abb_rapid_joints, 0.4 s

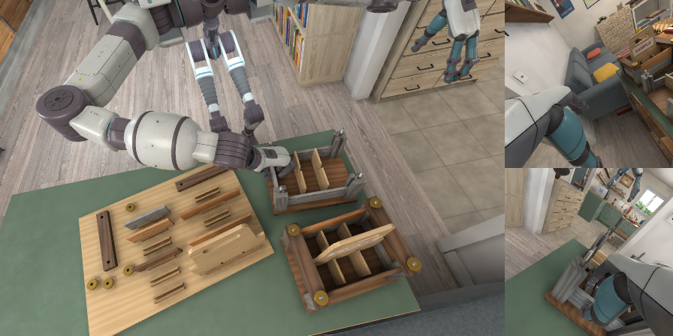R joints 125 40 -95 100 109 -51 -34, 726 -3 809, -1 3 -100, 7 100 3, 20, tips 22 38 153, 34 79 155, 9 78 154. L joints 84 72 -13 110 72 -94 24, 680 498 1045, 0 1 -100, -100 -1 0, 119, tips 21 14 152, 30 -130 154, 6 -130 154. Torso joints 275. Camera 1088 -155 1523, -49 11 -86, 34 94 -7
T_ROB_R: MoveAbsJ [125.3,39.7,-95.0,99.8,109.2,-50.8,-34.2], vmax, fine, tool0;
T_ROB_R: g_MoveTo 20.2;
T_ROB_R: Set_thumb [21.7,37.6,153.5];
T_ROB_R: Set_index [34.0,78.7,154.6];
T_ROB_R: Set_middle [8.9,77.7,154.2];
T_ROB_L: MoveAbsJ [83.9,71.6,-13.5,110.3,71.7,-94.0,23.6], vmax, fine, tool0;
T_ROB_L: g_MoveTo 119.0;
T_ROB_L: Set_thumb [21.4,13.5,151.9];
T_ROB_L: Set_index [29.9,-129.6,153.6];
T_ROB_L: Set_middle [5.8,-130.1,154.5];
Set_torso [274.9];

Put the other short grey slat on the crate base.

T_ROB_R: MoveAbsJ [131.7,40.7,-92.4,100.4,113.5,-56.1,-30.7], vmax, fine, tool0;
T_ROB_R: g_MoveTo 19.8;
T_ROB_R: Set_thumb [21.5,37.9,153.5];
T_ROB_R: Set_index [34.0,78.5,154.6];
T_ROB_R: Set_middle [8.9,77.9,154.3];
T_ROB_L: MoveAbsJ [83.7,71.6,-13.5,110.4,71.6,-93.9,23.7], vmax, fine, tool0;
Set_torso [276.2];
